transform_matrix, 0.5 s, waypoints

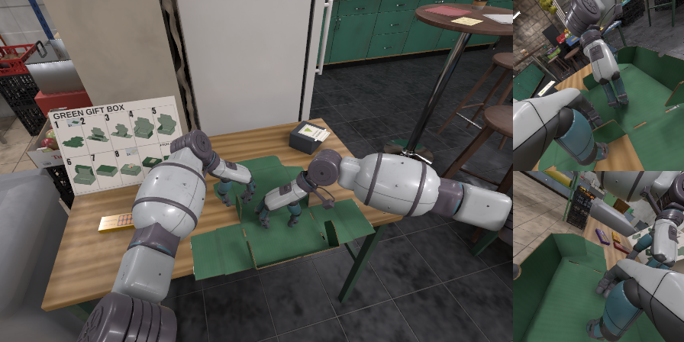R 718 3 803, 0 0 -100, 32 95 0, 56, tips 21 20 153, 30 96 155, 6 96 154. L 817 115 843, 0 4 -100, -6 100 4, 34, tips 22 -30 153, 30 -84 155, 6 -84 155. Base. Camera 243 205 1505, 71 -20 -68, -28 -96 -1
right matrix: -0.948 0.317 0.000 0.718 0.317 0.948 0.003 0.003 0.001 0.003 -1.000 0.803; gripper: 0.056; thumb: 0.021 0.020 0.153; index: 0.030 0.096 0.155; middle: 0.006 0.096 0.154
left matrix: -0.998 -0.058 0.000 0.817 -0.058 0.997 0.044 0.115 -0.003 0.044 -0.999 0.843; gripper: 0.034; thumb: 0.022 -0.030 0.153; index: 0.030 -0.084 0.155; middle: 0.006 -0.084 0.155
base: 0.000 0.000 0.000

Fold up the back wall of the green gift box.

right matrix: -0.949 0.315 0.007 0.717 0.315 0.949 0.021 0.001 0.000 0.022 -1.000 0.781; gripper: 0.058; thumb: 0.019 0.019 0.154; index: 0.031 0.099 0.156
left matrix: -0.998 -0.058 -0.003 0.819 -0.058 0.997 0.044 0.115 0.001 0.044 -0.999 0.840; gripper: 0.016; thumb: 0.022 -0.040 0.154; index: 0.030 -0.075 0.155; middle: 0.006 -0.075 0.155
